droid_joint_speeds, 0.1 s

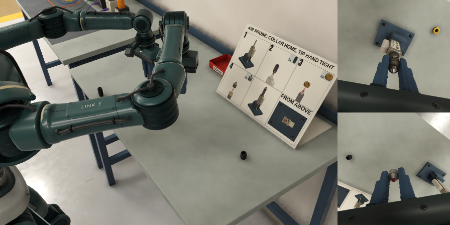R joints 98 42 -89 85 -85 97 -171, 520 -230 258, 0 0 -100, -57 82 0, 18. L joints 90 -1 -92 47 92 -89 47, 577 -2 180, 0 0 -100, 0 100 0, 18. Torso joints 469. Base. Camera -33 -880 850, 48 62 -62, 75 -66 -7

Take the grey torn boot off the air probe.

[0.00, 0.00, 0.00, 0.00, 0.00, 0.00, 0.00, 1.00, 0.01, 0.00, 0.01, 0.00, 0.00, -0.02, 0.00, 1.00, 0.000, 0.000, 0.000, 0.00]
